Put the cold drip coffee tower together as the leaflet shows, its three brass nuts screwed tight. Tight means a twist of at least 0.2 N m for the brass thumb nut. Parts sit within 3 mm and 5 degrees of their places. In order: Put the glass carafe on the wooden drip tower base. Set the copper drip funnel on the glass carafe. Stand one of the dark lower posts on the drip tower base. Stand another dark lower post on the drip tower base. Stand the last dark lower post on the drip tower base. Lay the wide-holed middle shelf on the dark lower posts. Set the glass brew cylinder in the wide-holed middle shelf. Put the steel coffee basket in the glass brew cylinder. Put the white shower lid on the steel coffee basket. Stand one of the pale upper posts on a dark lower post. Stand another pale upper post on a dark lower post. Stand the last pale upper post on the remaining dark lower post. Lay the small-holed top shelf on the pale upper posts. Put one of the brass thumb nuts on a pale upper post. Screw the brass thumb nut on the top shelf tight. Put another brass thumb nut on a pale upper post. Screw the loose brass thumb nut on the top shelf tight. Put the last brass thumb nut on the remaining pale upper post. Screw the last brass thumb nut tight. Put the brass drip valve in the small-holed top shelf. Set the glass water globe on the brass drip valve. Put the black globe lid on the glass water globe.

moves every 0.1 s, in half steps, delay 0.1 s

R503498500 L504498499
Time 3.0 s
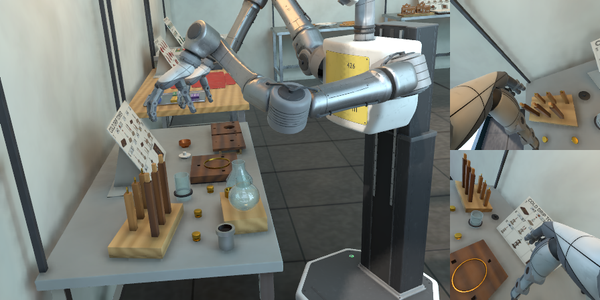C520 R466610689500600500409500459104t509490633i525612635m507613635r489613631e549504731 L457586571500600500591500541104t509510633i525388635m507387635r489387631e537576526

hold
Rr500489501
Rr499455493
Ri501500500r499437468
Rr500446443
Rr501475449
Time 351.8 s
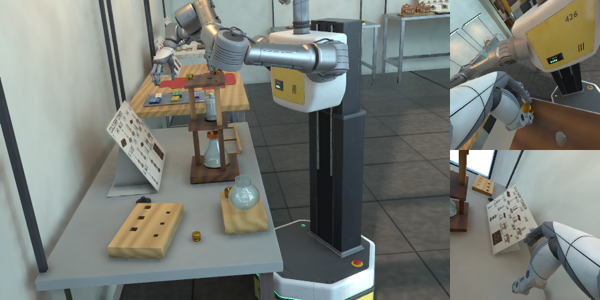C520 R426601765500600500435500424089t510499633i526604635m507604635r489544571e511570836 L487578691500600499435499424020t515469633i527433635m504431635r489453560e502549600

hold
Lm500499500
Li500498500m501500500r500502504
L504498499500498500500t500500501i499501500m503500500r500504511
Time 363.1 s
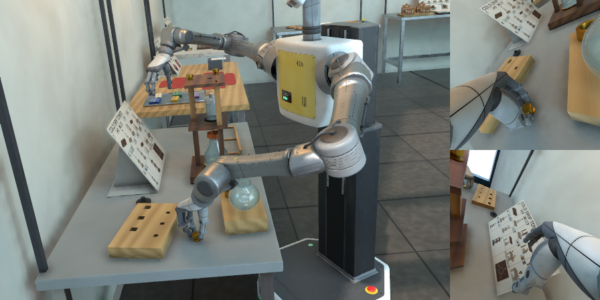C520 R427601719500600500436500423089t510499633i526604635m507604635r489544571e511571790 L467674546500600500572500431022t515469634i526431636m507431635r489456572e564598503

Lt500499500i500501500m500501500
Lt501493498i499503498m500502498r500500499
Lt501486496i498506498m500505497r500500497
L501494499t502482494i498508497m500507496
L501484499t501484495r500500497
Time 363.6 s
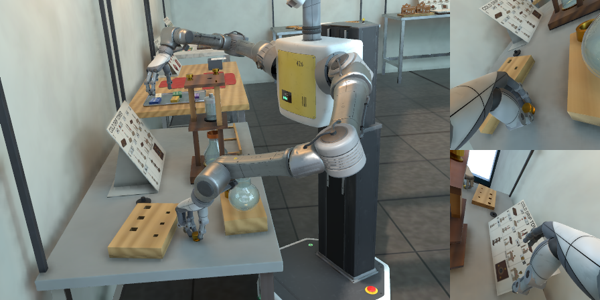C520 R427601719500600500436500423089t510499633i526604635m507604635r489544571e511571790 L467674546500600500572500431018t516467634i526433635m507433635r489456570e564598503

L503468500t501484495i499510497m499508497r500500497
L503456500t501485495r500500497
L503452500t501485495r500500497e503470492
L503458500t501484495r500499497e502472493
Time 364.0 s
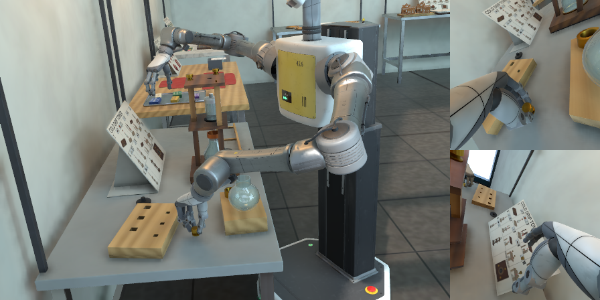C520 R427601719500600500436500423089t510499633i526604635m507604635r489544571e511571790 L467668546500600500572500431017t516467634i526433635m506433635r489456566e565595502

L503476500t501484495r500499497
L501490499t501484495r500499497
Lt501484495r500499497
Lt501484495
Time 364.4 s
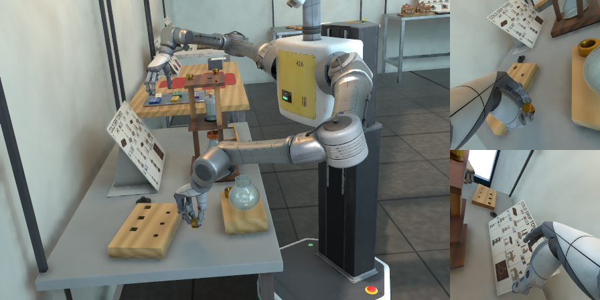C520 R427601719500600500436500423089t510499633i526604635m507604635r489544571e511571790 L467663546500600500572500431017t516467634i526434635m506434635r489455563e565591501

L503494500t501484495r500499499
L503476500t501484495r500499499
L503454503t501484495
L504430510t501484495
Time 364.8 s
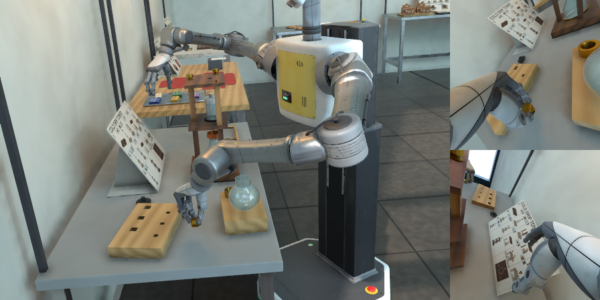C520 R427601719500600500436500423089t510499633i526604635m507604635r489544571e511571790 L467661546500600500572500431017t516467634i526434635m506434635r489454560e565590501

L507414519t500484495
L508398529t500484495
L509386538t500484495e493440496
L511382547501498499500t500484495
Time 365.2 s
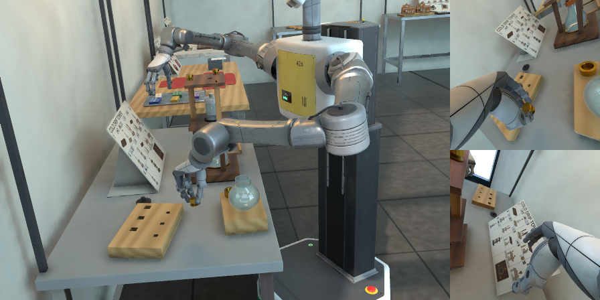C520 R427601719500600500436500423089t510499633i526604635m507604635r489544571e511571790 L468643550499600500572500431017t516467634i526434635m506434635r489454560e566582499

L513382554t500484495
L512384560501494499500t500484495
L512386563500490500500t500484495
L514388567500486500500t500484495
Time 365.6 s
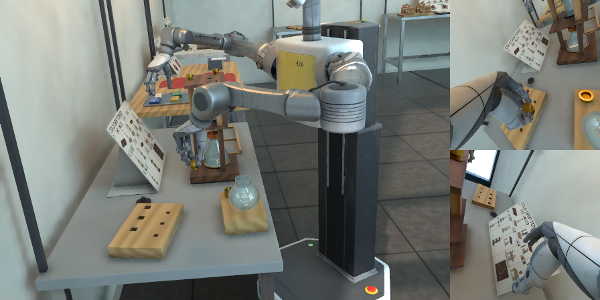C520 R427601719500600500436500423089t510499633i526604635m507604635r489544571e511571790 L470618562500600500574500433017t516467634i526434635m506434635r489454560e563569499

L516390570503482500500t500484495e473438515
L516394573503480500500t500484495
L518396574500478500500t500484495
L518398577500474500500t500484495
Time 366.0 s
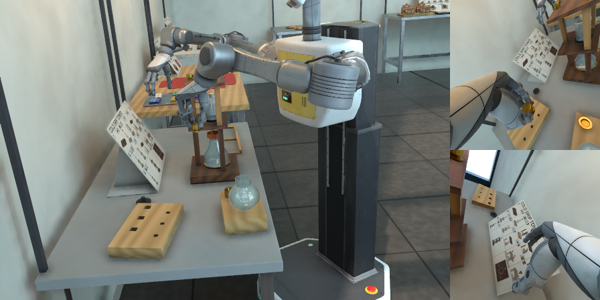C520 R427601719500600500436500423089t510499633i526604635m507604635r489544571e511571790 L473594577499600500582500443017t516467634i526434635m506434635r489454560e558556502

L518400583500468500500t500484495
L520406588500464500500t500484495
L523412591500460500500t500484495
L524420598501454499500t500484495
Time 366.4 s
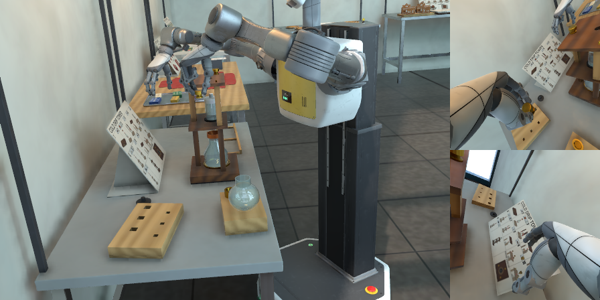C520 R427601719500600500436500423089t510499633i526604635m507604635r489544571e511571790 L476573595500600500593500464017t516467634i526434635m506434635r489454560e547540511

L525428605501446499500t499484495m500507498e441392600
L527442613500440500500t499484495e441386624
L526456618499436501500t499484495e445392646
L526476624499434501500t499484495e450404663
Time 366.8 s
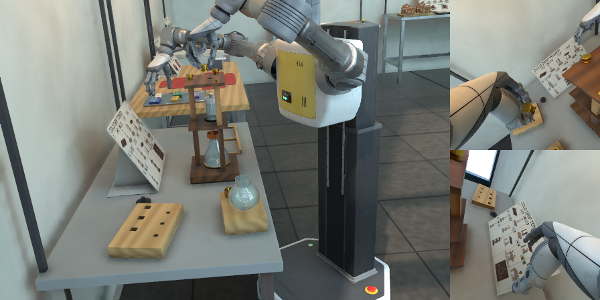C520 R427601719500600500436500423089t510499633i526604635m507604635r489544571e511570790 L481558617501600500600499502017t516467634i526434635m506434635r489454560e535518532

L525496622501432501500t499484495e460420673
L521512610501438501500t499484495
L519522595500444500500t499484495e491450654
L515532571500452500500t499484495e509458632
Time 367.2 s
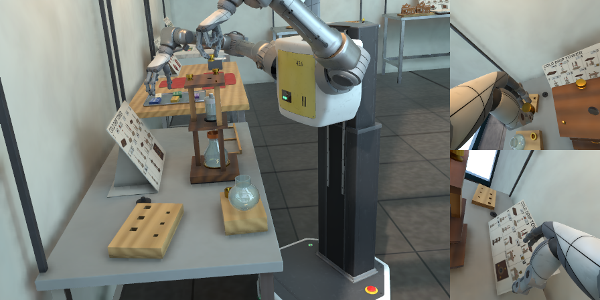C520 R427601719500600500436500423089t510499633i526604635m507604635r489544571e511570790 L486557643500600500587500549017t516467634i526434635m506434635r489454560e526500568

L511534547500462503500t499484495e504480598
L508536523501478501500t499484495e491502555
L503536506500490500500t499484495
L501522499t499484495
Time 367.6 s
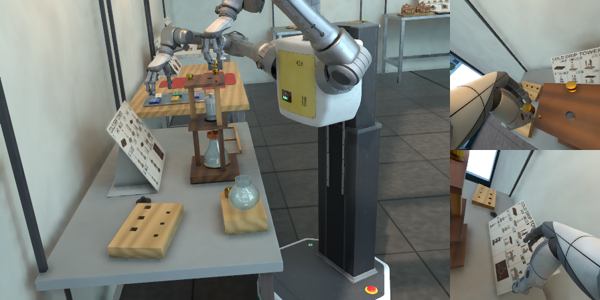C520 R427601719500600500436500423089t510499633i526604635m507604635r489544571e510570790 L488565655500600500570501572017t516467634i526434635m506434635r489454560e527495589

Lt499484495
Lt499484495
Lt499484495
Lt499484495
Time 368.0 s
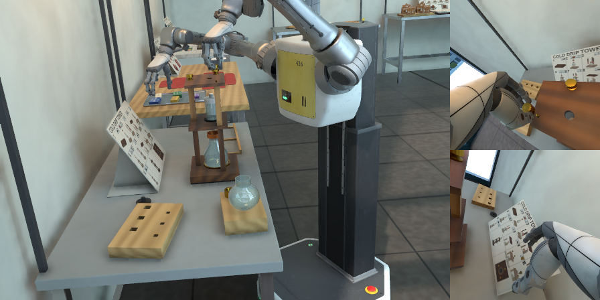C520 R427601719500600500436500423089t510499633i526604635m507604635r489544571e511570790 L487568655500600499568501573017t516467634i526434635m506434635r489454560e526495590

Lt499484496
L503506497t499484496
L503518497t499484495
L503526497t499484495
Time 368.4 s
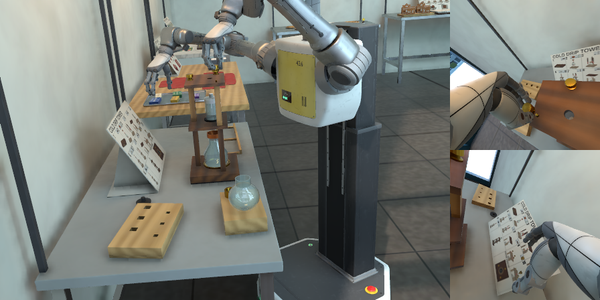C520 R427601719500600500436500423089t510499633i526604635m507604635r489544571e511570790 L487569655500600499569500573017t516467634i526434635m506434635r489454560e526496590

L503528497t498484495
L503524497t498484495
L503518497t498484495
L504510499t498484495
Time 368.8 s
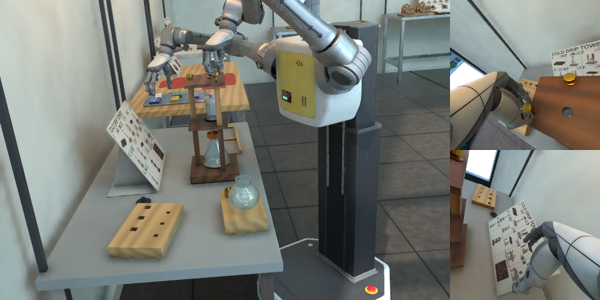C520 R427601719500600500436500423089t510499633i526604635m507604635r489544571e511570790 L487575655500600499569501573017t516467634i526434635m506434635r489454560e524498590

L504506499t498485495
L504508499t498485495
L503510500t498484495
L501508499t498484495i498509497
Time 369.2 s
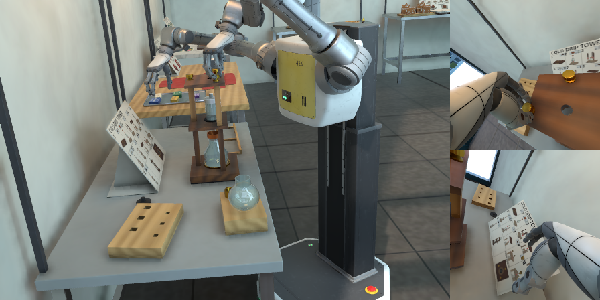C520 R427601719500600500436500423089t510499633i526604635m507604635r489544571e511570790 L488577655500600499569501573017t516467634i526434635m506434635r489454560e523499591

Lt498484495
Lt498484495
Lt498484495
Lt498484495
L504504499501504499500t498485495
L504504499501510499500t498485496i498508498m501506498
L503504497500528500500t498486496
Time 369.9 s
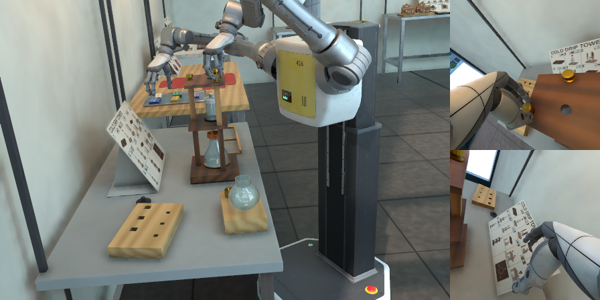C520 R427601719500600500436500423089t510499633i526604635m507604635r489544571e511570790 L487577655500600500569500572017t516467634i526434635m506434635r489454560e523499590

L501504499500554500500t497486496m500505498
L504504499501578499500t497486496
L503506497501598499500t497486496i499507498
L503506497501608501500t497486496e483560384
